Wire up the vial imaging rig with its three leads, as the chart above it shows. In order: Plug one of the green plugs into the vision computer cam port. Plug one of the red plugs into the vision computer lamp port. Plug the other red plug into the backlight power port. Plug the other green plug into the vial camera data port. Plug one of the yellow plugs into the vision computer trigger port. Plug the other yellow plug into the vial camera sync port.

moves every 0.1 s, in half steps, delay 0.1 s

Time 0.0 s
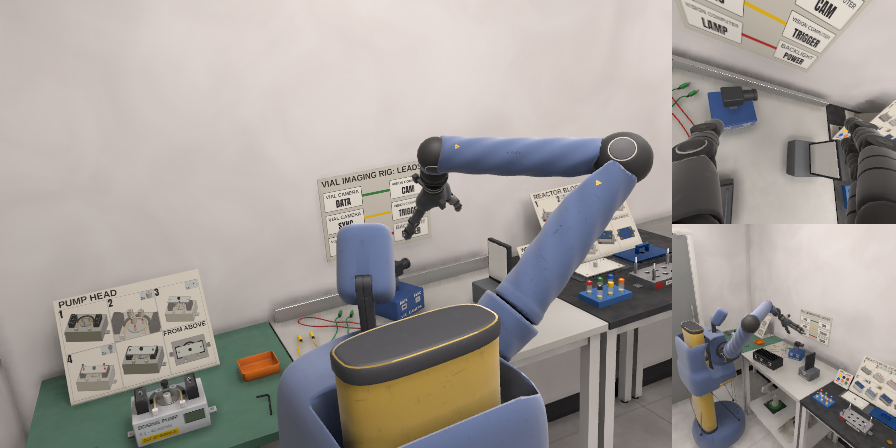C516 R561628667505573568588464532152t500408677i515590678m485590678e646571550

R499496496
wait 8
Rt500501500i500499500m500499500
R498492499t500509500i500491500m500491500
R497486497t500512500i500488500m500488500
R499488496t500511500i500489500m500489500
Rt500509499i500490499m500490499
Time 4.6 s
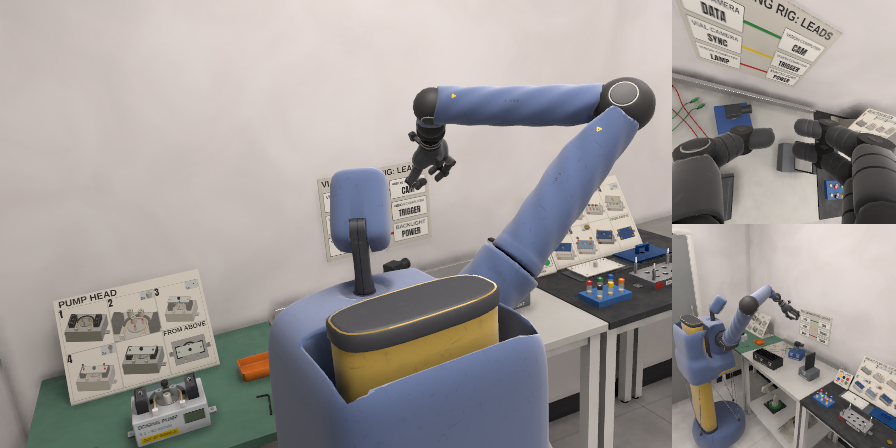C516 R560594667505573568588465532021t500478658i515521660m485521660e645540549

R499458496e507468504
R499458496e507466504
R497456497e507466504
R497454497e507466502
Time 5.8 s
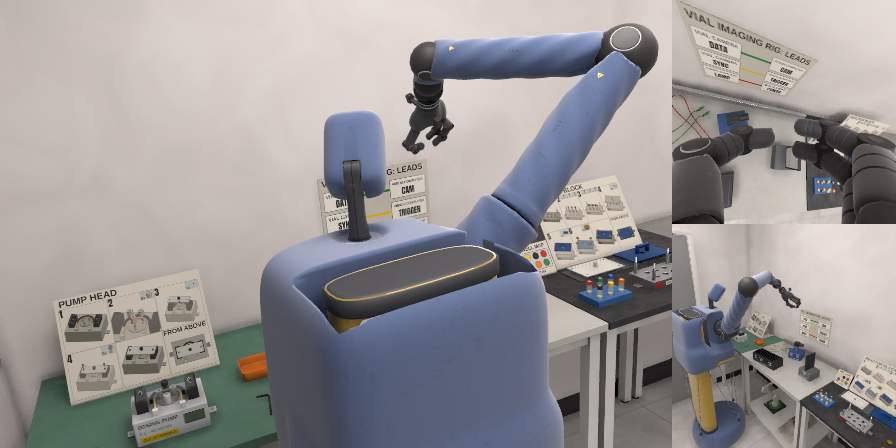C516 R560569667505573568588465532021t500478658i515521660m485521660e645513549

R499458496e509468504
R499456496e509466502
R499452496e507464502
R499454496e507466502
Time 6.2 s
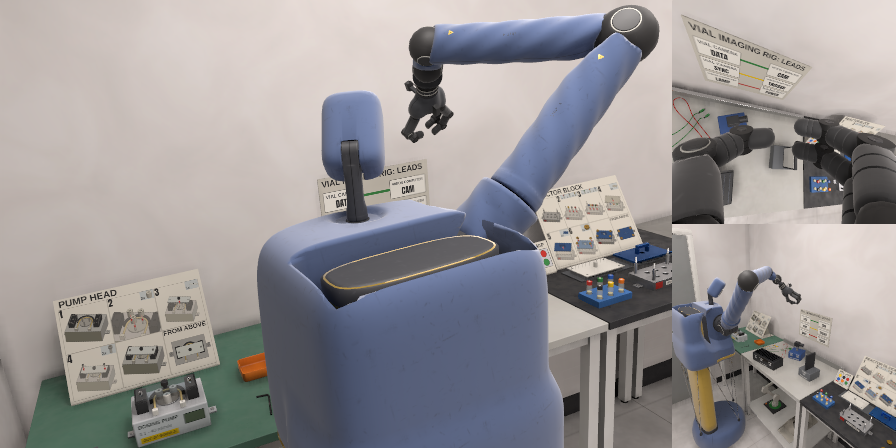C516 R560560667505573568588465532021t500478658i515521660m485521660e645504549

R497458497e507470504
R497456497e507468502
R499456496e509468502
R499456496e509468502
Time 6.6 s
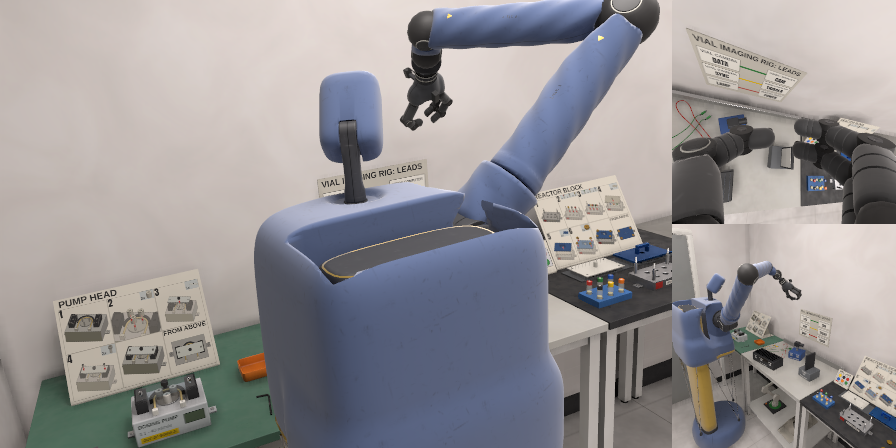C516 R560551667505573568588465532021t500478658i515521660m485521660e645495549

R499456496e509468504
R499456496e509468504
R499454496e509466504
R496454495e507466502
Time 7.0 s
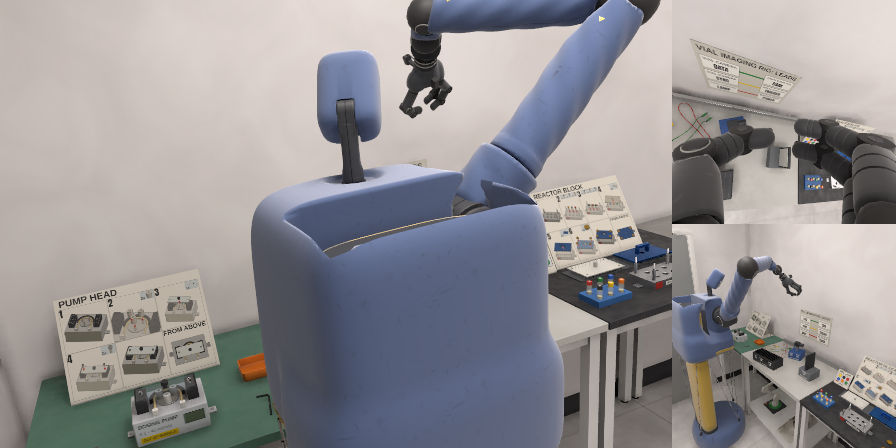C516 R560541667505573568588465532021t500478658i515521660m485521660e645486549

R496456495e507468502
R499456496e509468502
R499456496e509468504
R499458496e510468505
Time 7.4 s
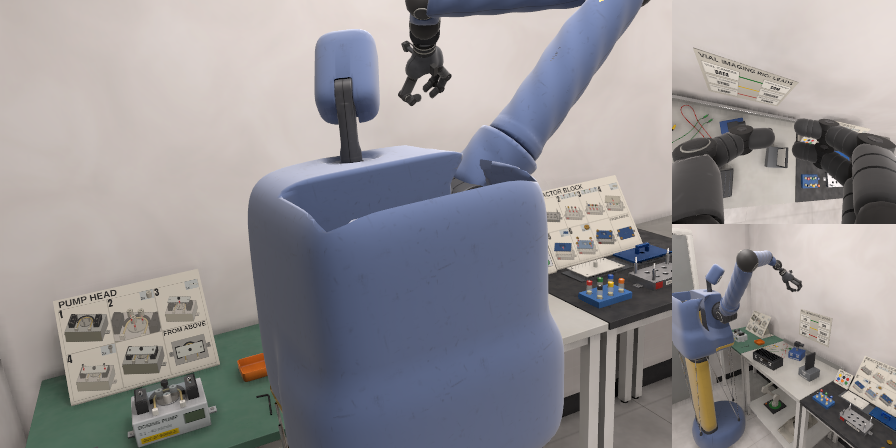C516 R560532667505573568588465532021t500478658i515521660m485521660e645478549

R499464496e510470507
R499470496e510476507
R497478497e509484504
R496484495e509494502
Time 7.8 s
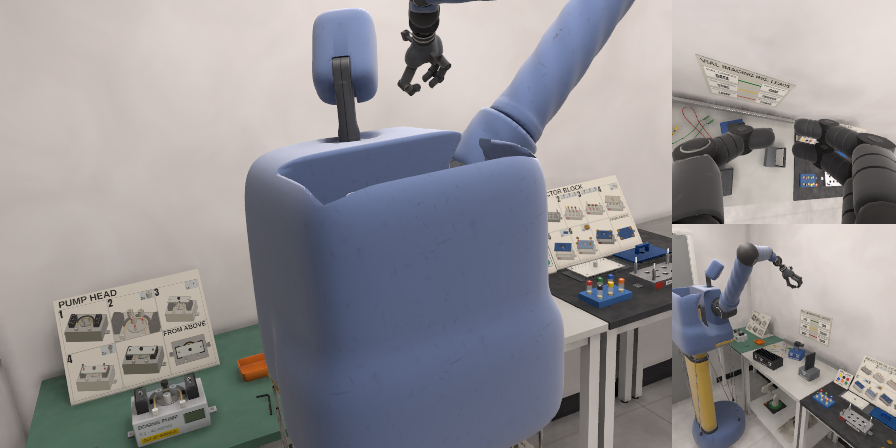C516 R560528667505573568588465532021t500478658i515521660m485521660e645471550

hold
R499492496
hold
hold
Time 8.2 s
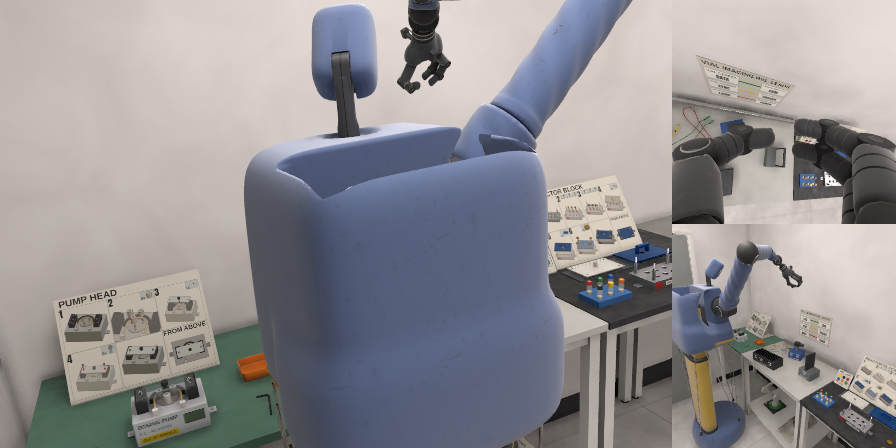C516 R560527667505573568588465532021t500478658i515521660m485521660e645470550

hold
B499499500
B497496501
B493491503
B488484505
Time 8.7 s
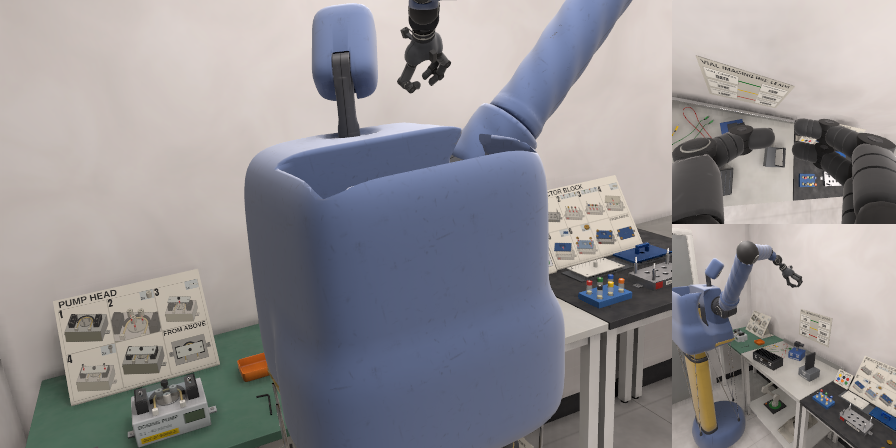C516 R561527667505573568588464532021t500478658i515521660m485521660e648470549

B484479507
B481474509
B477469510
B473464512
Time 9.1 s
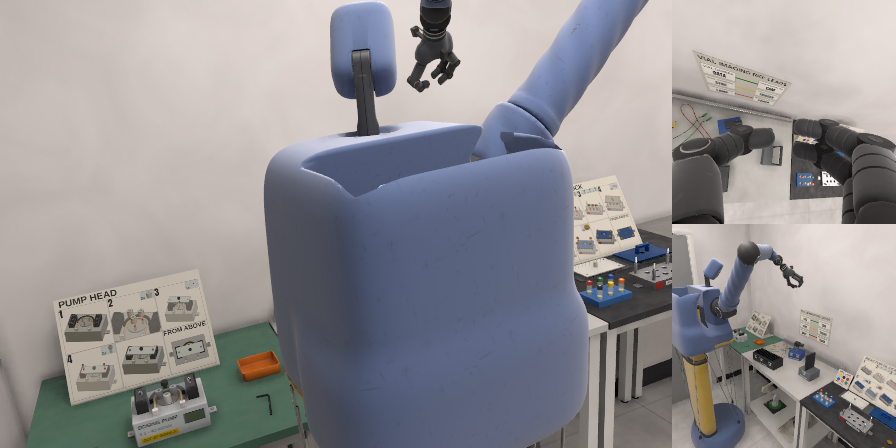C516 R569527665503573568587465534021t500478658i515521660m485521660e659470550

B471460513
B469458514
B467456514
B466455515
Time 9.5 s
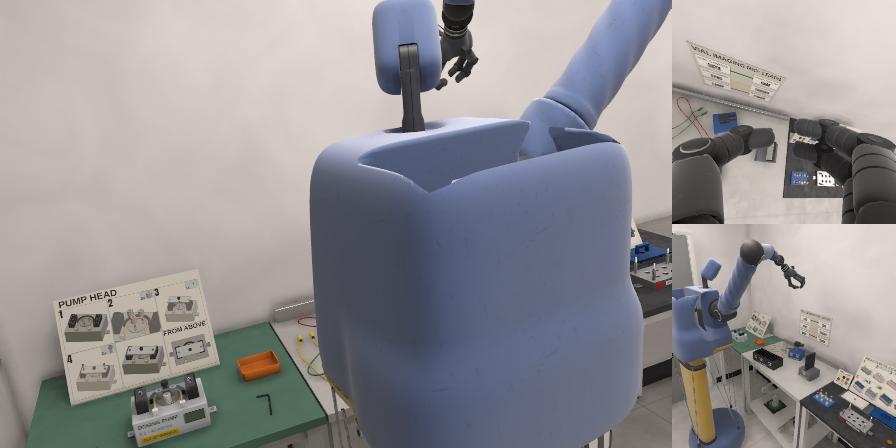C516 R583527663501573568586465537021t500478658i515521660m485521660e678470552

R496496495 B466453515
B466453515
B466454515
B467455515
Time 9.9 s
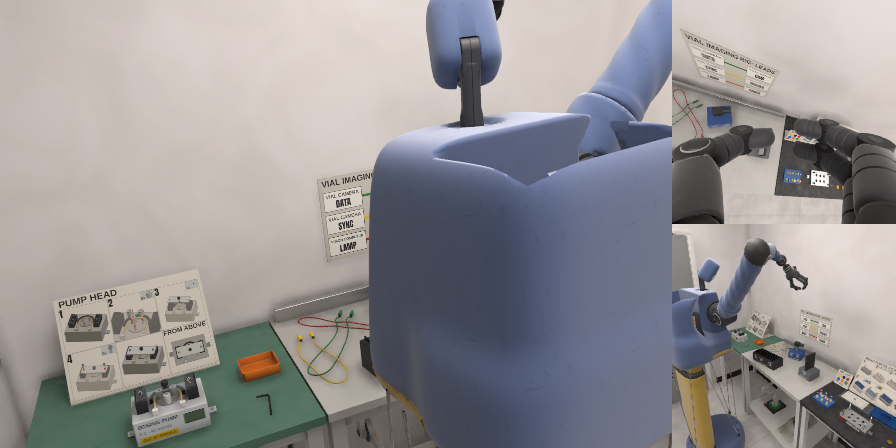C516 R600527661497573568584465542021t500478658i515521660m485521660e698470554

B469458513
B471462512
B474466511
B477469510
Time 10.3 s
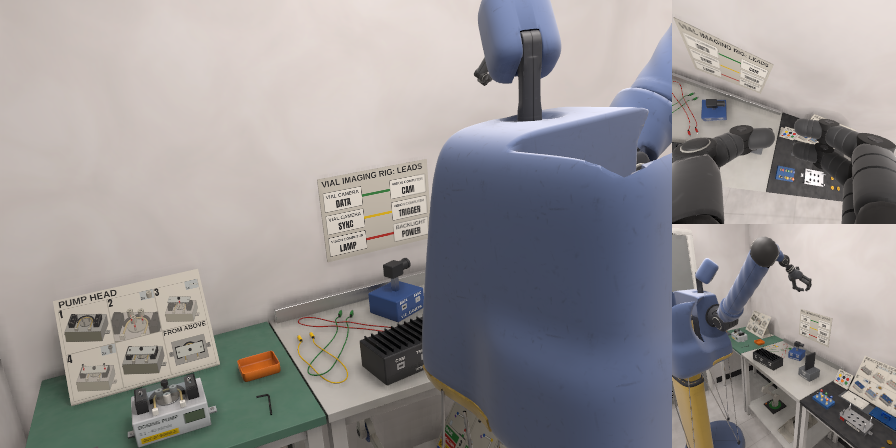C516 R614527660495573568582465545021t500478658i515521660m485521660e715469557

B481474508
B485480507
B489486505
B494492503
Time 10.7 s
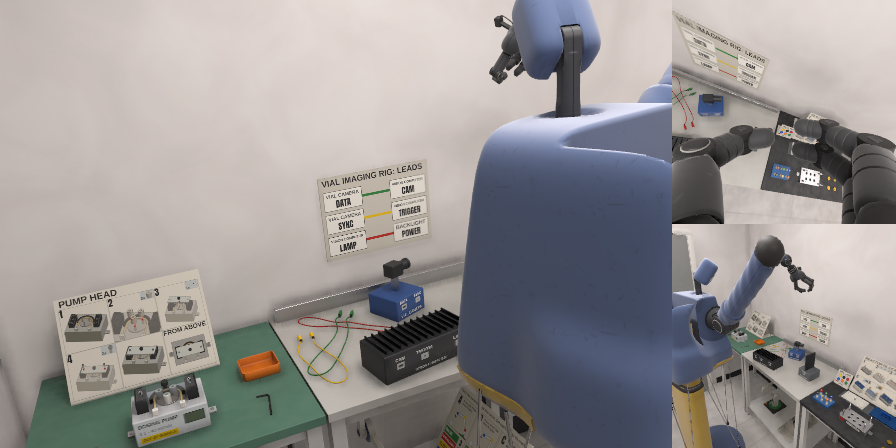C516 R621527660493573568581465546021t500478658i515521660m485521660e724469559

hold
hold
hold
hold
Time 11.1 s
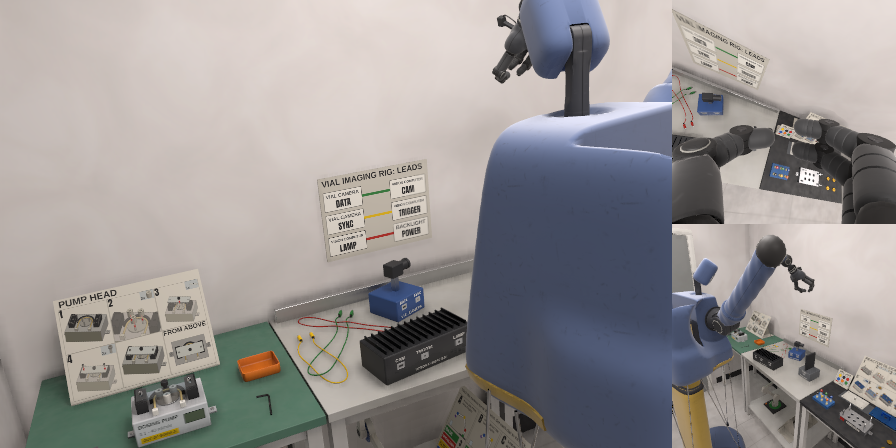C516 R621527660493573568581464547021t500478658i515521660m485521660e725469559

hold
hold
hold
hold
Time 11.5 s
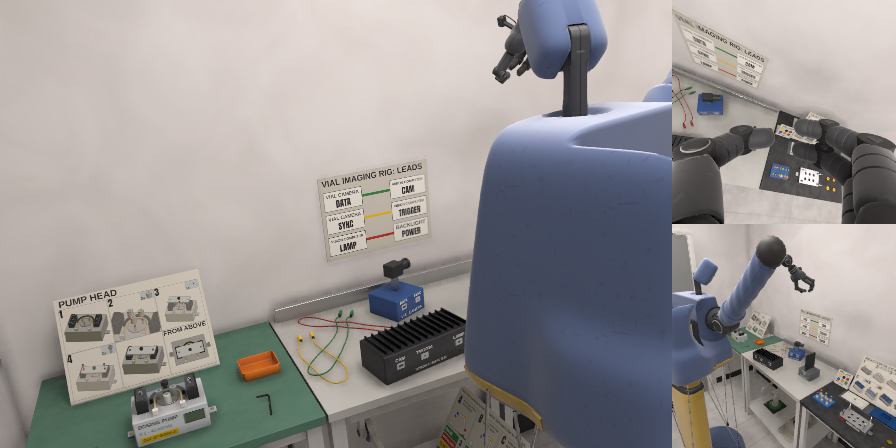C516 R622527660493573568581465547021t500478658i515521660m485521660e725470559

R515506508497510511500e517510487
R538516522493522525500e535528486
R560528533488532537500
R571538542484538544500e563572515
